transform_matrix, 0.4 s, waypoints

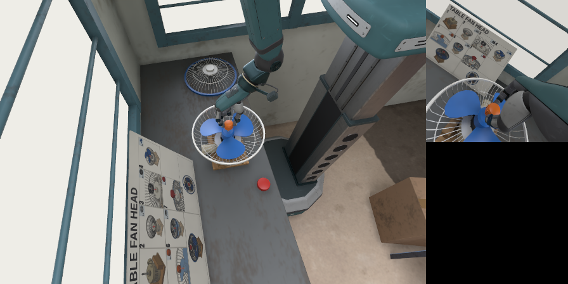R 417 103 186, 1 18 -98, 100 -3 0, 12, tips 16 27 124, 15 64 125, 7 44 63. Camera 520 509 779, -6 -50 -86, -98 17 -3
matrix: 0.025 1.000 0.006 0.417 0.983 -0.025 0.184 0.103 0.184 0.001 -0.983 0.186; gripper: 0.012; thumb: 0.016 0.027 0.124; index: 0.015 0.064 0.125; middle: 0.007 0.044 0.063

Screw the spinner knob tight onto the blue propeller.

matrix: 0.002 1.000 0.008 0.418 0.985 -0.003 0.171 0.104 0.171 0.007 -0.985 0.173; gripper: 0.000; thumb: 0.017 0.048 0.118; index: 0.019 0.044 0.117; middle: 0.007 0.044 0.062
